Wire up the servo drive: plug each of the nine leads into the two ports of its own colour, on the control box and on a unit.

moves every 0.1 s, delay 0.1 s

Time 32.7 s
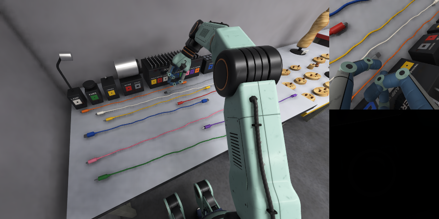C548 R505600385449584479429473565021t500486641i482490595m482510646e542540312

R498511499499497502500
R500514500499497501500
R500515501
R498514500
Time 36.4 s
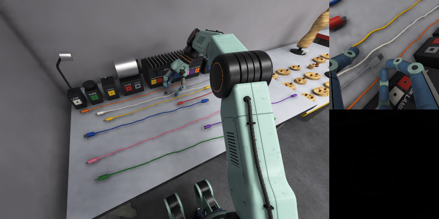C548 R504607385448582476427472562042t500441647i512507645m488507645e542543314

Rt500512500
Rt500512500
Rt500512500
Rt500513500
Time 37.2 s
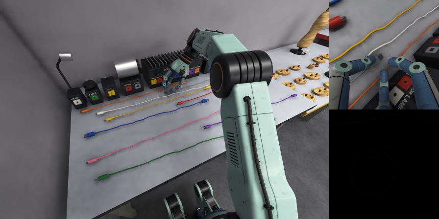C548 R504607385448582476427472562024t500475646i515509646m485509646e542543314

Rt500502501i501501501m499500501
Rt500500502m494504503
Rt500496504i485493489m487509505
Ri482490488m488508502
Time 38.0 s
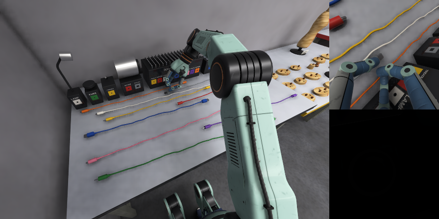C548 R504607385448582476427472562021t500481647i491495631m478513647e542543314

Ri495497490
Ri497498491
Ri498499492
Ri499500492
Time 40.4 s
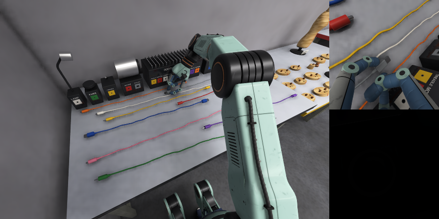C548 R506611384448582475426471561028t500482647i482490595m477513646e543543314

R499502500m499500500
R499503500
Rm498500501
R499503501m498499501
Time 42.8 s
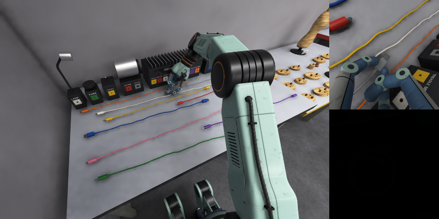C548 R505609383448582475426472561019t500480647i482490595m491505646e542542313

R495491497500513501500
R493493495501515501500
R492494494500515500500
R490495492500515500500
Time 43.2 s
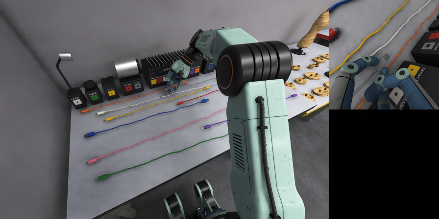C548 R503605382444582485438471573019t500479647i482490595m491505646e542535307

R488496491500515500500
R488495491500515500500
R487495491500515500500
R487497491500515500500
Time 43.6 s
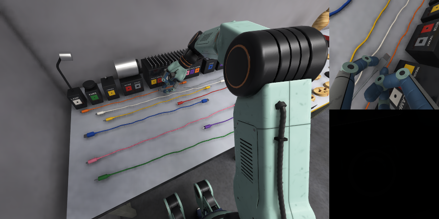C548 R498603379442581498457471585019t500479647i482490595m491505646e541527297

R488498492500515500500
R488499493500515500500
R489499493500515500500
R489499494500515500500
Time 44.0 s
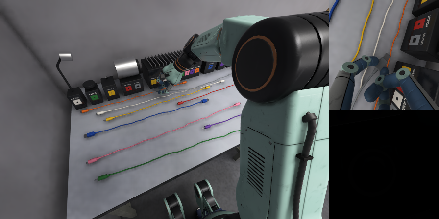C548 R493602376443581511477471593019t500479647i482490595m491505646e540521288

R489499495500516500500
R489500497499515500500
R488500497499515501500
R489500497500515501500
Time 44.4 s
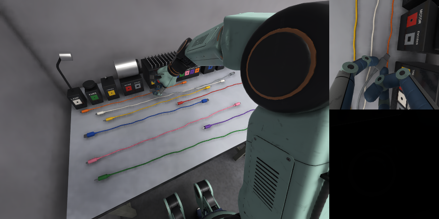C548 R488602374447581524500472596019t500479647i482490595m491505646e539517281

R489499496500515501500
R489500497499515501500
R489501497499515501500
R490501497499515501500
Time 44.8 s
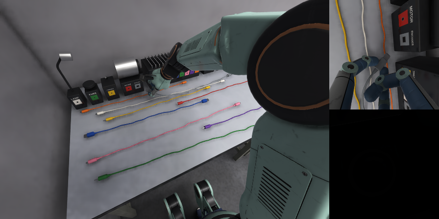C548 R483602373453581535522473594019t500479647i482490595m491505645e538515277

R489500497499515501500
R489500498500515501500
R489500498500515500500
R489500499499515501500
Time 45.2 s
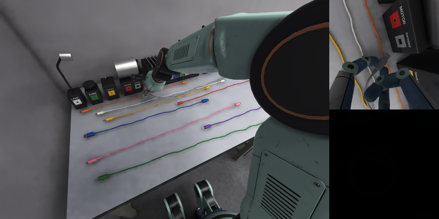C548 R478603373461581544543474586019t500479647i482490595m491505645e537514274

R489501500499516501500
R489501500499516501500
R489501500500515501500
R491500500500512501500
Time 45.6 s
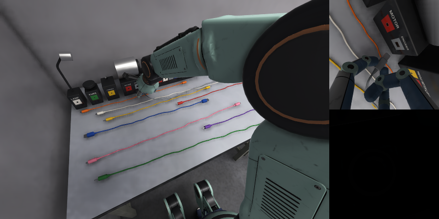C548 R474603372471581551562476574018t500479647i482490595m492505645e535515275

R493500500500510501500
R496499501500507501500
R497499501500504500500
hold
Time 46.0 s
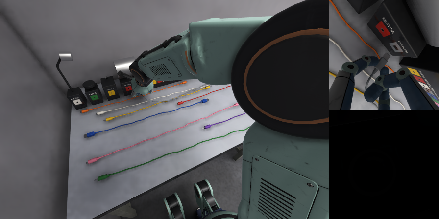C548 R471603373478581555573477564018t500479647i482490595m492505645e533516276

hold
hold
hold
R501500501499501501500
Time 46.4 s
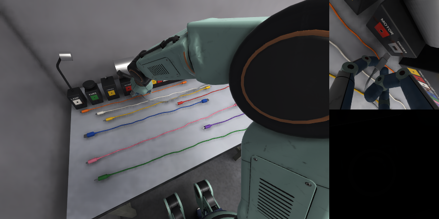C548 R471603373479581555574476563018t500479647i482490595m492505645e532516276

R501500502499501502500
R501501502498501503500
R502501502496501504500
R502500504495501506500
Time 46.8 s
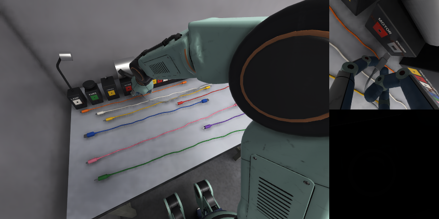C548 R471603374477581553576481563018t500479647i482490595m492505645e532516276

R501500505495501507500
R500500505495501507500
R500500505495501507500
R499500506496501506500
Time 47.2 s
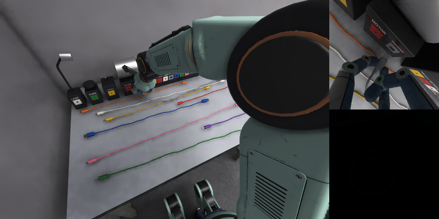C548 R471603375469583547578493562018t500479647i482490595m492505645e533517278

R498499506497501504500
R498499505
R498500504500500501500
hold
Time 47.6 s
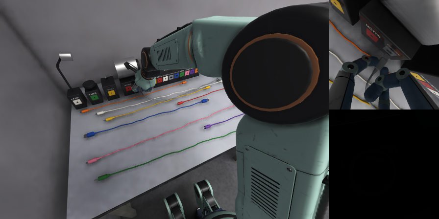C548 R470603378466583545579500562018t500479647i482490595m492505645e532518280

R500500501
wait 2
R499500500
R498500500
R498500501
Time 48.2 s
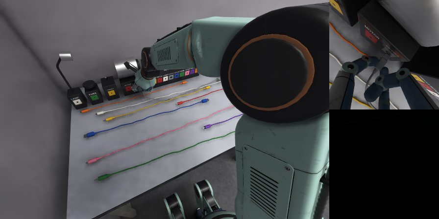C548 R470603378465582545579500562018t500479647i482490595m492505645e532518281

R498501501
R499501501
R499500501
R499500502
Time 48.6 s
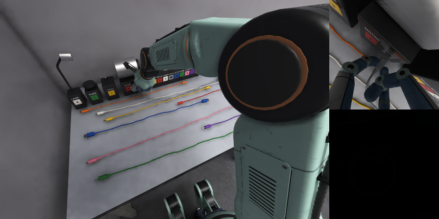C548 R469603379465582545579500562018t500479647i482490595m492505645e532518281

R500500502
R500500502
hold
hold
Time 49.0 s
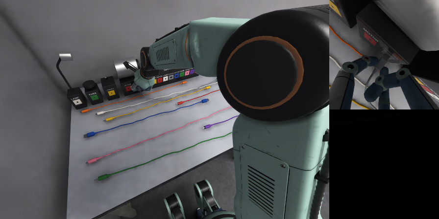C548 R469603379465582545579500562018t500479647i482490595m492505645e532519282

R500500502
R499500503
R499501503
R498501503
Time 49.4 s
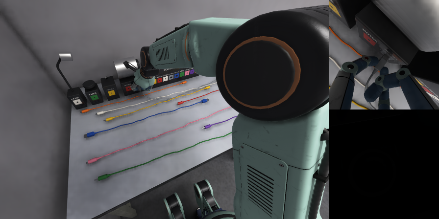C548 R469603380465582545579500562019t500479647i482490595m492505645e531519282

R498500504
R498501505
R498501505
R498501504
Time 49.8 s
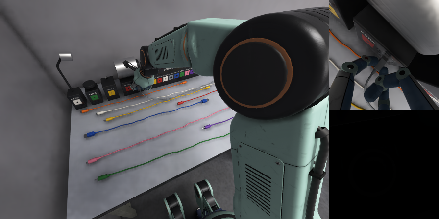C548 R468603381465582545579500562019t500479647i482490595m492504645e531519283

R498500503
R499500504
hold
hold
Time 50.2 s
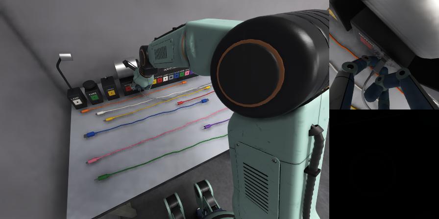C548 R468603382465582545579500562019t500478648i482490595m491504645e530520284

hold
Rm515492489
Rm516492489
Rm514492490
Rm506492494
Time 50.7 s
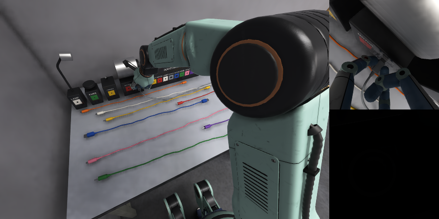C548 R468603382465582545579500562016t500478648i482490595m497504642e530520284

Rm501492497
Rt500506498m500492498
Rm499492498
hold
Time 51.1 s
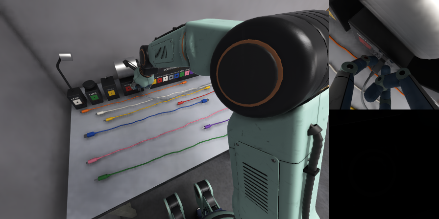C548 R468603382465582545579500562016t500478648i482490595m499505641e530520284

R499501500
hold
hold
hold
R499501500
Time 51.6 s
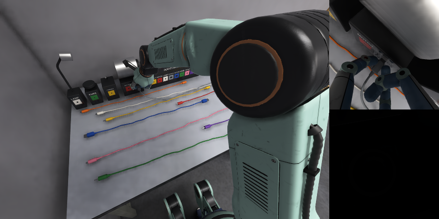C548 R468603382465582545579500562016t500478648i482490595m498505641e530520284

hold
R498501499
hold
R498500499
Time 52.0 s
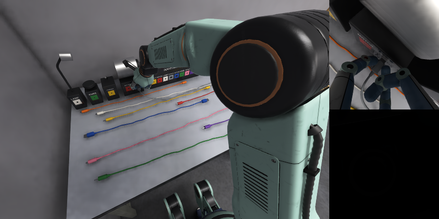C548 R468603382465582545579500562016t500478648i482490595m498505641e530520284

hold
hold
Rt500499500m492505503
Rt500499500m491505500
Rt500501500m491505499
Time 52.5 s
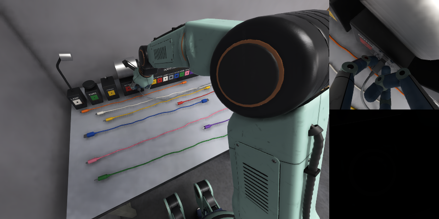C548 R467603382465582545579499562017t500478648i482490595m497506642e530520284

Rt500501500m491505499
Rm490504503
Rm493501505
Rm496499504
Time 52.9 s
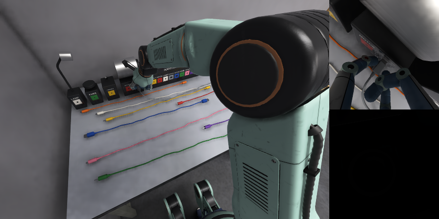C548 R467603382465582545579500562025t500479648i482490595m486512642e530520284

hold
hold
R500500499m500499501
R501500497
R502501494
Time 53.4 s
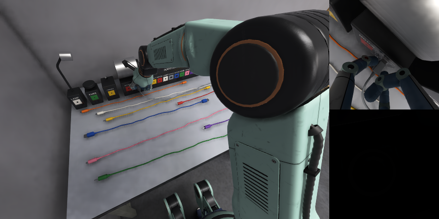C548 R467603382465582545579500562027t500479648i482490595m482511646e530520284

R503501492
R503501491t500499500
R503502491
R502503492
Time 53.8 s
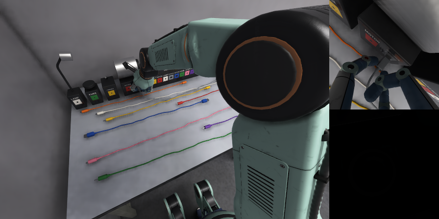C548 R468603378465582545579500562026t500479648i482490595m482511647e532518281

R501502494
R501502496
hold
R500500500
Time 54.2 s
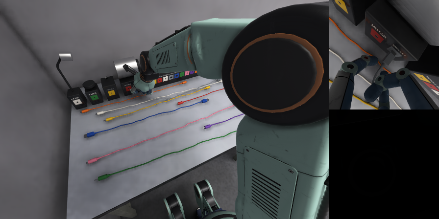C548 R469604376465582545579500562027t500478648i482490595m482511647e532517280

hold
Rt500488501m508495500
Rt500486499m510494500
Rt500509496
Rt500518495
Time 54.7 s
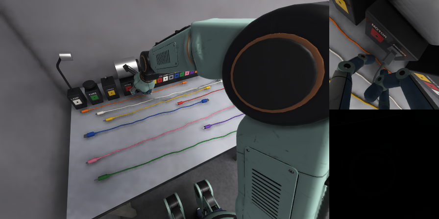C548 R469604376465582545579500562029t500469648i482490595m487508647e532517280

Rt500519494
Rt500510495
hold
Rt500503498
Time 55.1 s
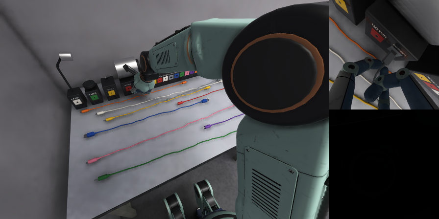C548 R469604376465582545579500562013t500488642i482490595m491505647e532517280

Rt500503496m501499499
Rt500501497
Rt500500497
Rt500500497m501498499
Rt500501496
Rt500503495
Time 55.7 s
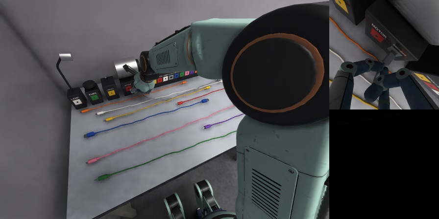C548 R469604376465582545579500562012t500490636i482490595m491505647e532517280

R500500501t500505495m502498499
R499501502t500502501m502498499
R499501503t500499505m502499499
R498500503t500497507m501500500
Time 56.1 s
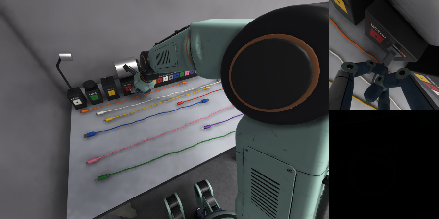C548 R469605376465582545579500562008t500494633i482490595m492504646e532518280

R498500503t500496506m501501500
R498502503t500495505m501502500
Rt500494504m502503500
Rt500493503
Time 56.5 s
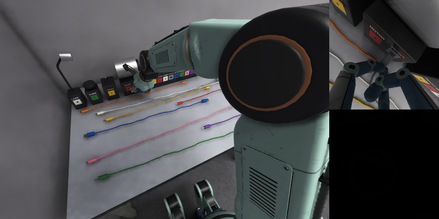C548 R469604377465582545579500562009t500493636i482490595m491505647e532518281

Rt500492502m503502499
Rt500493501
Rt500486501m492506500
Rt500486501m491504499
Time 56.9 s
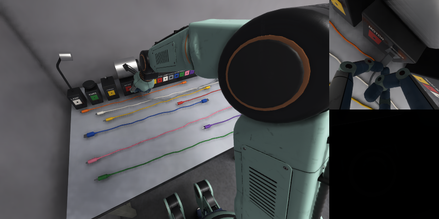C548 R469604377465582545579500562013t500489635i482490595m492508647e532518281

Rt500487499m490502499
Rt500489500m491503500
Rt500497502m495501500
Rt500501503m498501501
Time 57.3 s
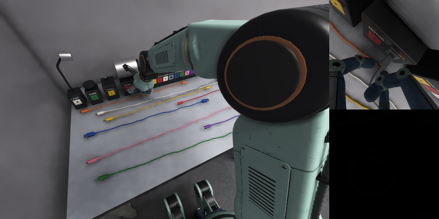C548 R468605377465582545579500562031t500472636i482490595m481511646e531518281

Rt500504503
Rt500502502
hold
Rt500500501
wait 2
R500500500500500499500
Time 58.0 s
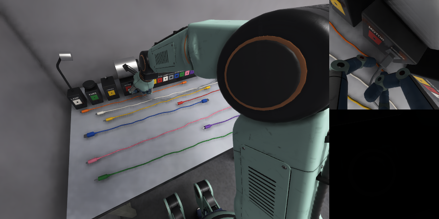C548 R468605377465582545579500562030t500475640i482490595m480512647e531518281

R500500500501500497500
R499499500503500495500
R499499499504500492500
R499499499505500490500
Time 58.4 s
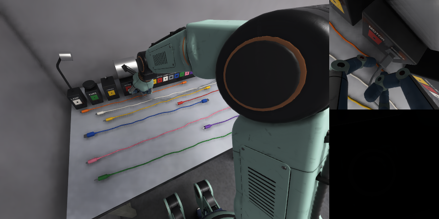C548 R468605377469583547579495562030t500475640i482490595m480512647e531518281

R499499499505500488500
R498499499506499488500
R498500500506499487500
R498500500506500487500
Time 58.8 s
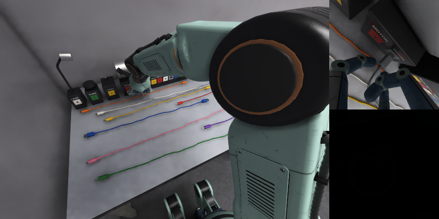C548 R468604377482583553576477561030t500475640i482490595m480512647e529519281

R498499500506500488500
R498499500506500490500
R498500502505500492500
R498500504502500495500
